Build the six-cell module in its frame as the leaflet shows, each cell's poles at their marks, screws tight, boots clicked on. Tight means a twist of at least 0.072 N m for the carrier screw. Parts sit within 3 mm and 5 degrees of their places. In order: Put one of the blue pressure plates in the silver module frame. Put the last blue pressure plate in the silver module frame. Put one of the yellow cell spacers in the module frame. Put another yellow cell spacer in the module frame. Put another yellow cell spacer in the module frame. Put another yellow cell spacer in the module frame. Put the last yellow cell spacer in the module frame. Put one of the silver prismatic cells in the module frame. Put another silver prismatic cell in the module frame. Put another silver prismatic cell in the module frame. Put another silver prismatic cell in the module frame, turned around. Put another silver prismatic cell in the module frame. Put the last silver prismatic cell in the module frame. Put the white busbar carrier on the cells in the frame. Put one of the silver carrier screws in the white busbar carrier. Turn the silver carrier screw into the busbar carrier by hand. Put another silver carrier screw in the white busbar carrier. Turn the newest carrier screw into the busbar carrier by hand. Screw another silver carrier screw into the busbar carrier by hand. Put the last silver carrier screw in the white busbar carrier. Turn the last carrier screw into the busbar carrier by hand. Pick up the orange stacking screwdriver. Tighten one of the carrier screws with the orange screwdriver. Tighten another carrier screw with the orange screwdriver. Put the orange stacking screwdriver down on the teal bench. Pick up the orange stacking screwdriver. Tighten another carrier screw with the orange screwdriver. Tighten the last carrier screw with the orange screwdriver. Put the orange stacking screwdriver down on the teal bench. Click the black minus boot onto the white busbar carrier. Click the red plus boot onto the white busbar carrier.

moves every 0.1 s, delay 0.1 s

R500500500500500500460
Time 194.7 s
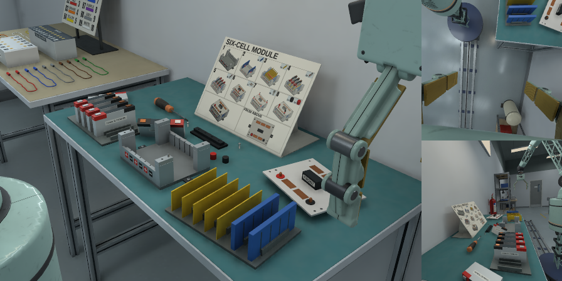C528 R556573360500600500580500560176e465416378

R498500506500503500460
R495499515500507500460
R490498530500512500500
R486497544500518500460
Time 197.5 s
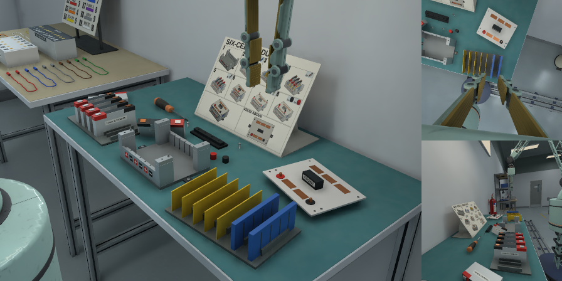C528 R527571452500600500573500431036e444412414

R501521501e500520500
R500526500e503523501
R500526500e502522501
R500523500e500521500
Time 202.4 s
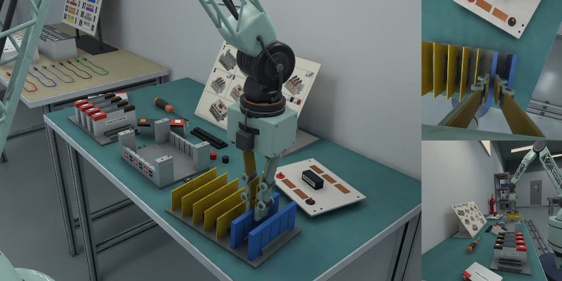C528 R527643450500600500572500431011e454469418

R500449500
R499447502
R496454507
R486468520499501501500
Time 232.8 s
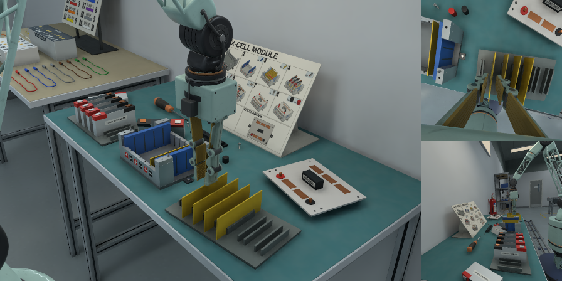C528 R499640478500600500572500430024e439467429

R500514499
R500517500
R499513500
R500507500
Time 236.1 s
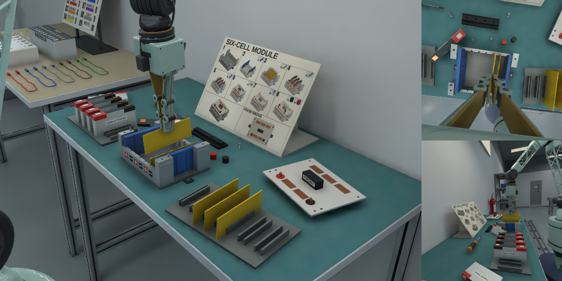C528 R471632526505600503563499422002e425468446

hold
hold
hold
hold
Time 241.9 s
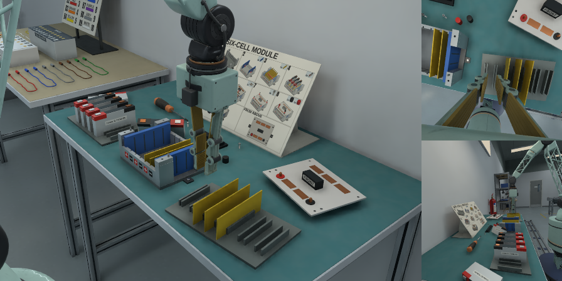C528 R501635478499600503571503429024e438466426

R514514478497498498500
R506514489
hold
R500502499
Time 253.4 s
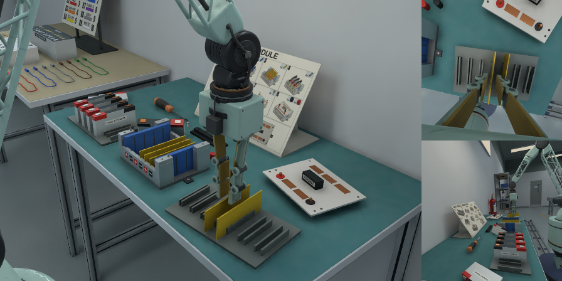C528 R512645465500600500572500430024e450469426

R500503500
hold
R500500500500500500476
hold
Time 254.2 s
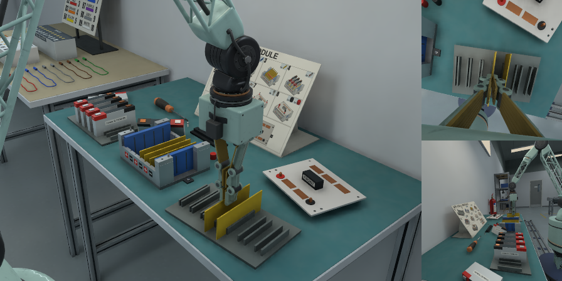C528 R512647465500600500572500431002e450470426

R500494500
R500484500
R500470500
R499457502
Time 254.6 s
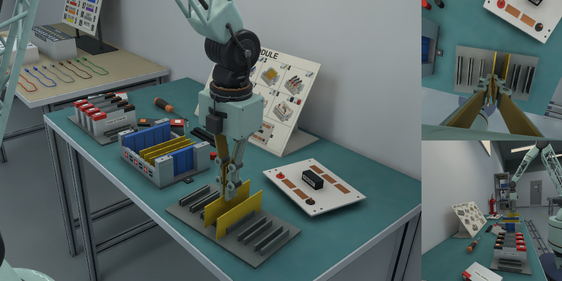C528 R512640465500600500572500431002e445467423

R493453509500501500500
R486458520
R478470532500502500500
R472483541
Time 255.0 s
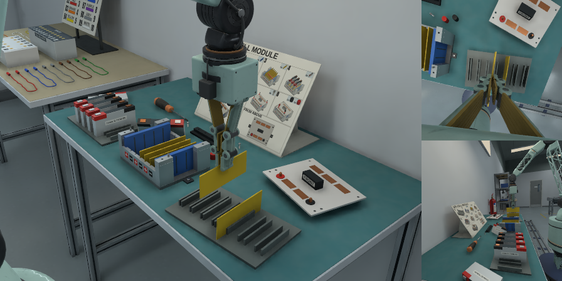C528 R507623473502600500571499429002e432463419

R469492546501502501500
R468498547502502501500
R467500546503502501500
R467500547504502501500
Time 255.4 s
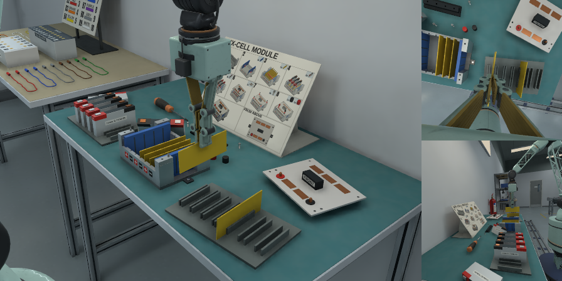C528 R494621492503600499569497427002e427463425

R467500547503502501500
R467500546503502501500
R467500546503502501500
R467500547503502501500
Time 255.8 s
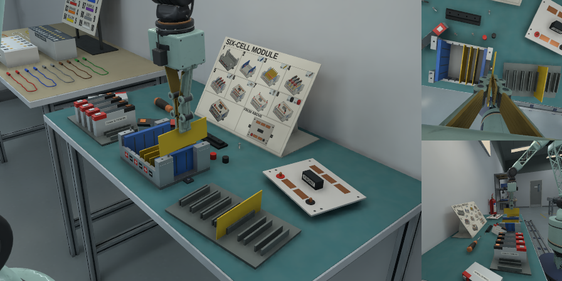C528 R480620511505600501566497425002e423464433

R467503547503502501500
R468506546503502501500
R470514542503502501500
R475526535
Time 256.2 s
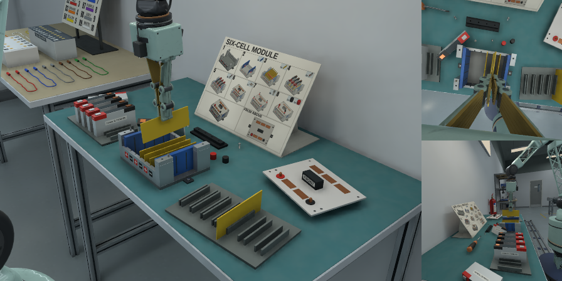C528 R467622530506600502564498423002e421467444

R483531524
R491527512
R497518503
R499508500502501501500
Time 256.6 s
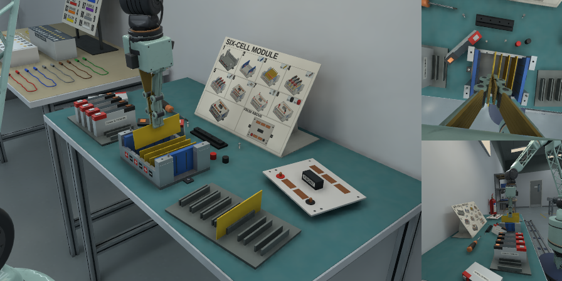C528 R462633536505600503563499423002e422471453

R500502500
hold
hold
hold
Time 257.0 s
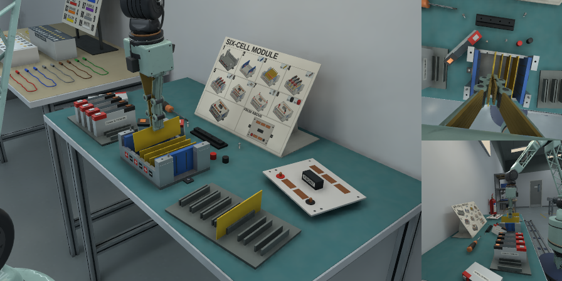C528 R462634536504600504563500422002e423471453

hold
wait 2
R500502500
R500504500
R500505500
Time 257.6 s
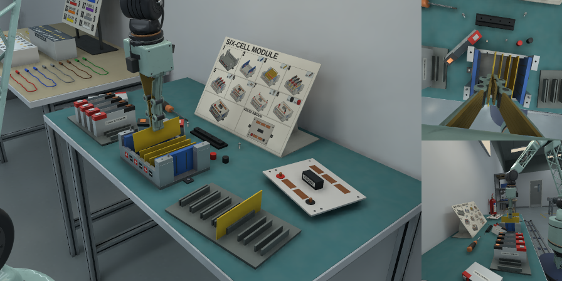C528 R462635536504600504563500422002e423471453

R500505500
R499504499
R499504499
R499504499
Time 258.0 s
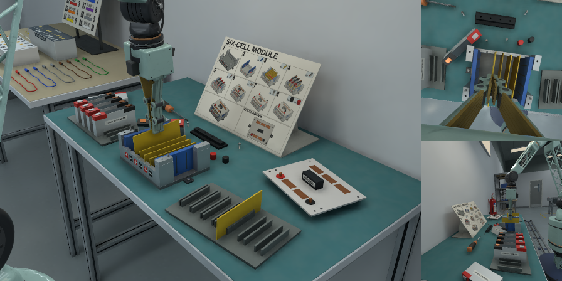C528 R462636536504600504563500422002e423471454

R500505500
R501505501499500501500
R502504501498500502500
R502505502497500503500
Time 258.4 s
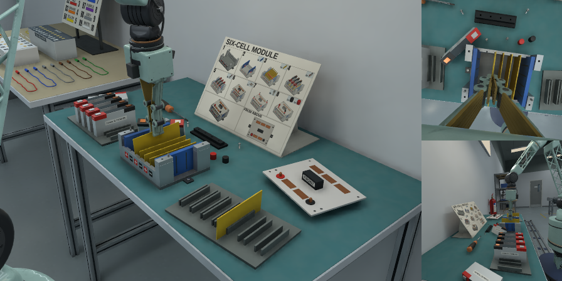C528 R462639536503600502563500422002e425472457

R501505502498500503500
R501505501499500502500
R501505500
R501505500
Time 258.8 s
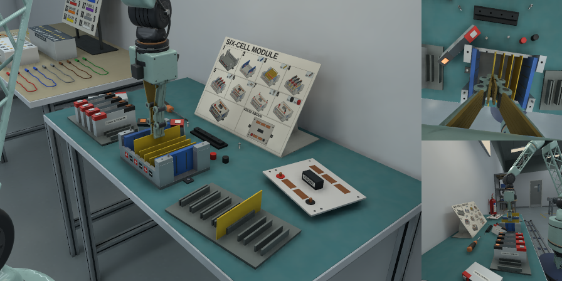C528 R463641537500600500563500422002e427474460

R500505500
R500504500
R500504500
R500505500
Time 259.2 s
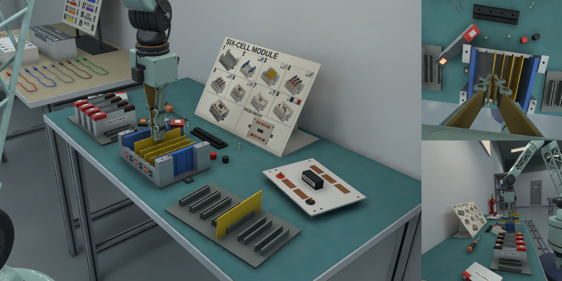C528 R463643537500600500563500422002e427475461

R500505500
R500505500
R500505500
R500505500
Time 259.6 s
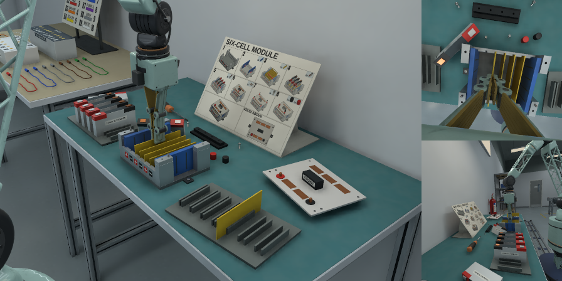C528 R463645537500600500563500422002e428476462

R500505500
R500505500
R500504500
R500504500
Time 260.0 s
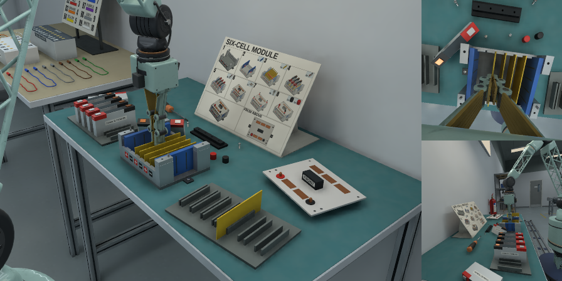C528 R463646537500600500563500422002e429476463

R500500500
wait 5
R500500500500500500514
R500500500500500500507
hold
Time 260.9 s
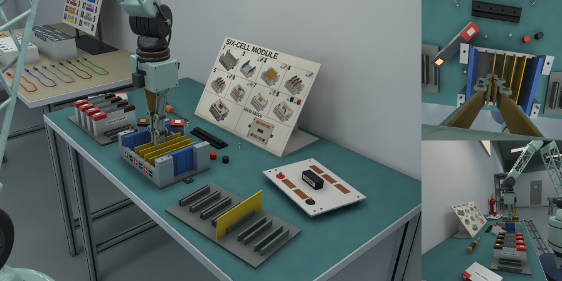C528 R463646537500600500563500422005e428476463

hold
hold
hold
R500495500
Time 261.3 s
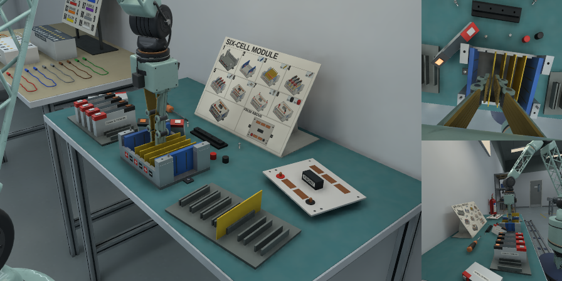C528 R463646537500600500563500422013e428476463

R500486499
R504478494500500500511
R510475486500499500500
R518479476
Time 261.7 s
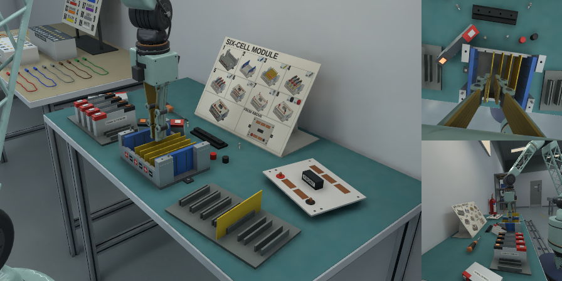C528 R465638534500600501563500423023e427473456

R524488465499498500500
R530496459499498500500
R531500457499498500500
R532500456
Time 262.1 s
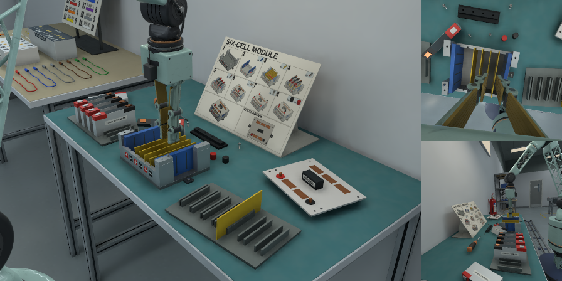C528 R476635518499600501565502424024e430469445

R531500456498498499500
R531500456498498499500
R531500457498498499500
R531500456498498498500
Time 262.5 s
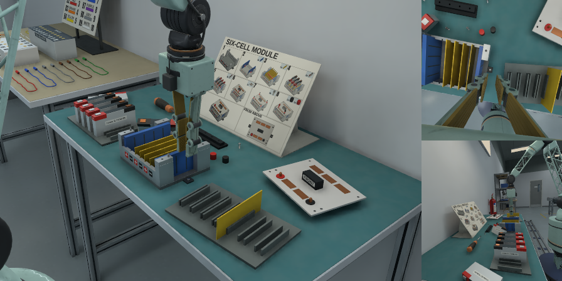C528 R489635500499600502567502426024e435467436

R531501456498498498500
R531500456498498498500
R532500457498498499500
R531500456497498499500
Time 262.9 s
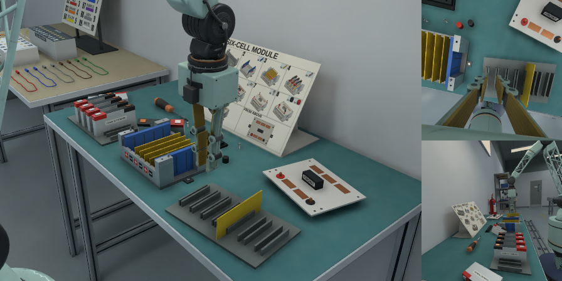C528 R502635482499600503570503428024e439466427

R532501456497498498500
R530502458497498498500
R528505460498498498500
R522510469
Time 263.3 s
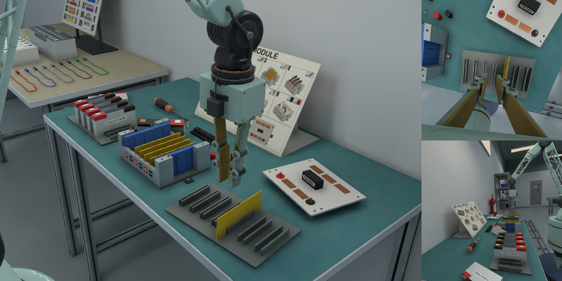C528 R515636464499600502572502431024e445467421

R514514481
R507512492
R502507497
hold
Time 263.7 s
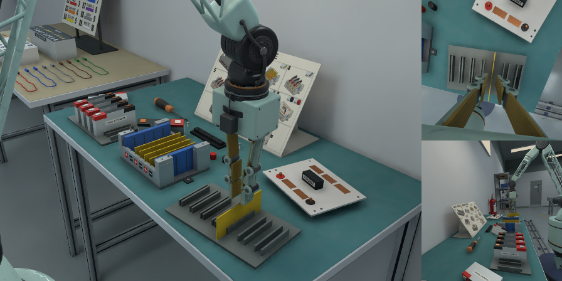C528 R519640458499600501572501431024e449468420

hold
hold
R500507501
R500514501
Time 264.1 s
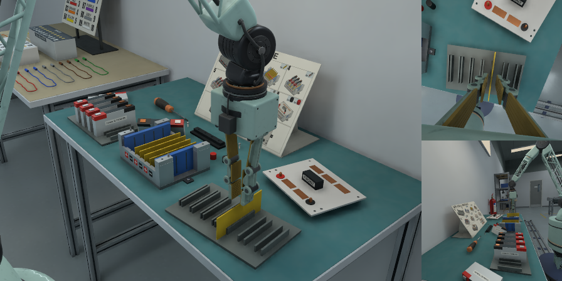C528 R519641459500600500572500431024e449468421

R500517501
R500513500
R500508500500500500500
hold
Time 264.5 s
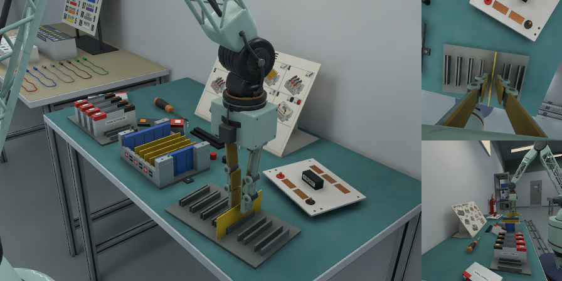C528 R519647459500600500572500431024e454470424

hold
R500499500500500500476
hold
R500500500
hold
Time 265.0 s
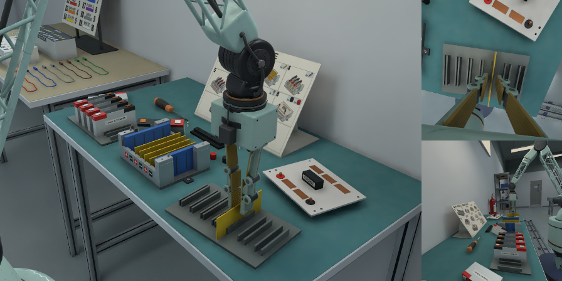C528 R519646459500600500572500431021e453470424

hold
hold
R500498500
R500489500
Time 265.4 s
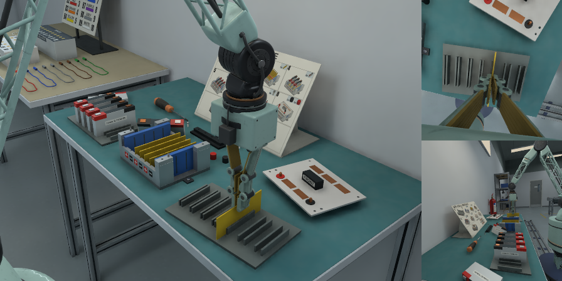C528 R519647459500600500572500431002e453470423

R500477500
R498461501
R496452505
R488454516500501500500
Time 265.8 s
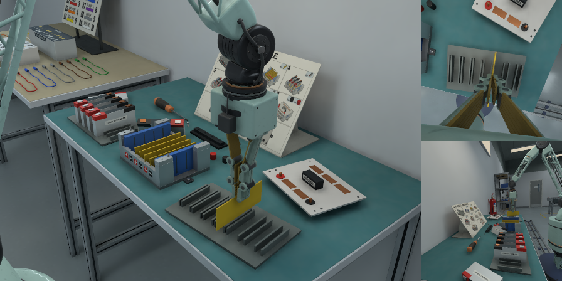C528 R518634459501600501572500431002e443465418

R480465528
R473478539500501501500
R468489544501502501500
R466497547
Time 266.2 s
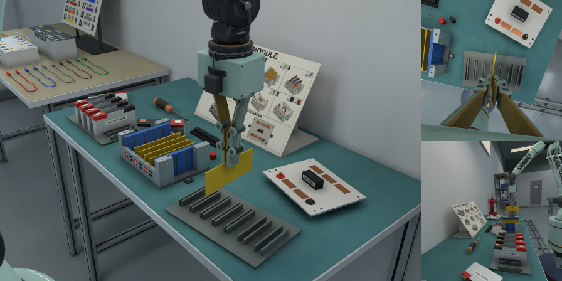C528 R509621472502600499571498429002e432463419

R465499547502502501500
R466500548503502501500
R465500548503502501500
R465500547
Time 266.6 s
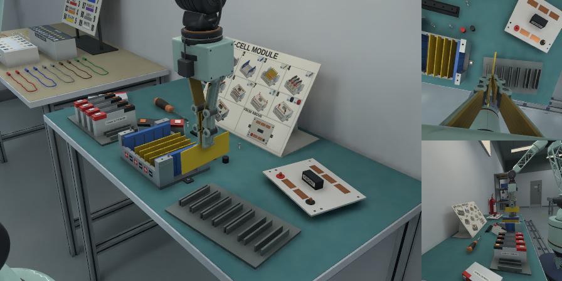C528 R495620491504600499568497427002e427463426

R465500547503502501500
R465500547
R465500548503502501500
R466501547
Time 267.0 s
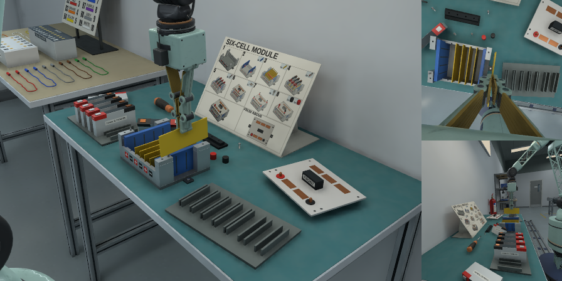C528 R481620511505600500566497425002e423464434

R466501547503502501500
R466503548
R466509546503502501500
R471520540
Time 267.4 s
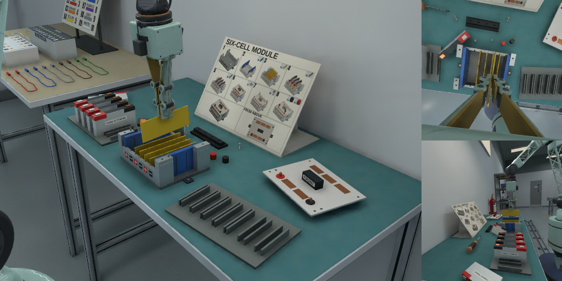C528 R467621530506600501564497423002e420467445

R477529531503501501500
R486530519
R493524508
R499513501
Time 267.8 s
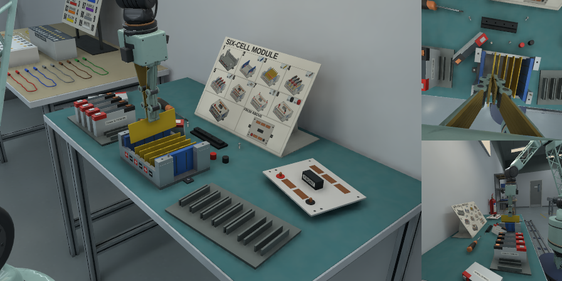C528 R458631541506600502563498422002e420471456

R500505500
hold
hold
hold
